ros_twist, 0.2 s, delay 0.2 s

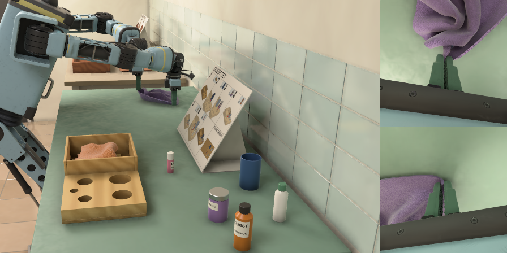R 642 -42 815, 0 0 -100, -14 -99 0, 5. L 499 100 861, 0 0 -100, -29 -96 0, 3. Base. Camera 89 -1986 1391, 29 90 -33, 95 -30 2

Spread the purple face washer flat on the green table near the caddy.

right_twist: {linear: {x: -0.002, y: 0.006, z: -0.005}, angular: {x: 0.00, y: 0.00, z: 0.00}}
right_gripper: {position: 0.007}
left_twist: {linear: {x: -0.003, y: -0.001, z: 0.001}, angular: {x: 0.00, y: 0.00, z: 0.00}}
left_gripper: {position: 0.000}
cmd_vel: {linear: {x: 0.000, y: 0.000}, angular: {z: 0.00}}
